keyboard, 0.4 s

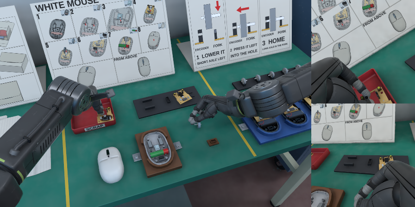R 88 529 417, -69 66 -30, -24 17 95, 0, tips 12 36 104, 15 43 105, 5 38 53, -9 36 47, -18 35 43. L -174 531 465, 20 98 7, 30 1 -95, 0, tips 13 -30 104, 14 -46 106, 6 -38 53, -9 -36 47, -18 -35 43. Camera 596, -2 74 67, 100 3 0

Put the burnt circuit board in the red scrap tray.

L> a33 f15 w17
